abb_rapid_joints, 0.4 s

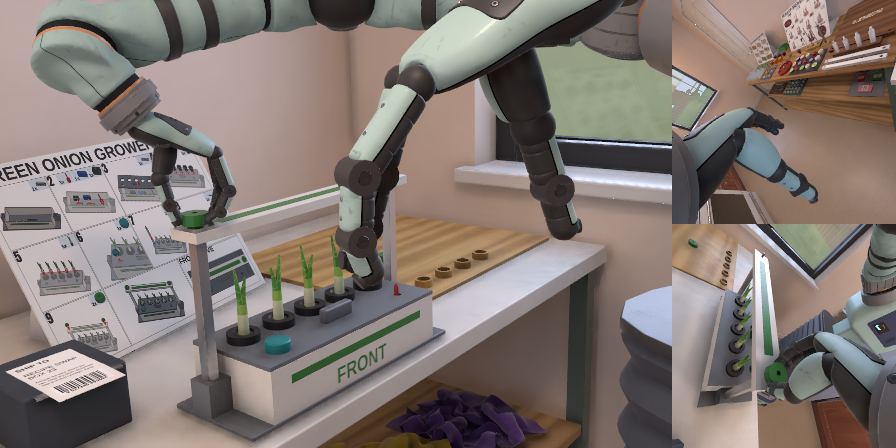R joints 86 62 -94 54 -119 148 -40, 463 -411 235, 0 0 -100, -98 21 0, 21, tips 13 22 104, 21 57 106, 5 55 105. L joints 71 48 -43 119 104 -131 119, 458 115 334, 0 0 -100, -100 0 0, 81, tips 13 10 103, 18 -89 104, 3 -90 105. Torso joints 358. Base. Camera 628 387 421, -37 -90 -25, -92 39 -5
T_ROB_R: MoveAbsJ [85.5,62.1,-94.5,54.5,-118.8,147.7,-39.8], vmax, fine, tool0;
T_ROB_R: g_MoveTo 21.3;
T_ROB_R: Set_thumb [12.7,21.9,104.3];
T_ROB_R: Set_index [20.6,56.6,105.8];
T_ROB_R: Set_middle [4.8,54.9,104.9];
T_ROB_L: MoveAbsJ [71.3,48.0,-43.0,119.4,103.5,-131.3,119.0], vmax, fine, tool0;
T_ROB_L: g_MoveTo 80.6;
T_ROB_L: Set_thumb [12.7,10.3,103.3];
T_ROB_L: Set_index [17.8,-89.0,104.3];
T_ROB_L: Set_middle [3.5,-89.5,105.2];
Set_torso [357.8];
Set_base [0.0,0.0,0.0];

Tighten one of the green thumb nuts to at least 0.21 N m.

T_ROB_R: MoveAbsJ [77.4,65.4,-79.9,52.7,-111.7,143.4,-13.4], vmax, fine, tool0;
T_ROB_R: g_MoveTo 7.0;
T_ROB_R: Set_thumb [15.7,34.3,100.9];
T_ROB_R: Set_index [19.1,48.2,103.3];
T_ROB_R: Set_middle [4.8,51.6,103.5];
T_ROB_L: MoveAbsJ [71.3,47.9,-42.9,119.3,103.5,-131.2,118.8], vmax, fine, tool0;
Set_base [-0.1,0.2,0.0];
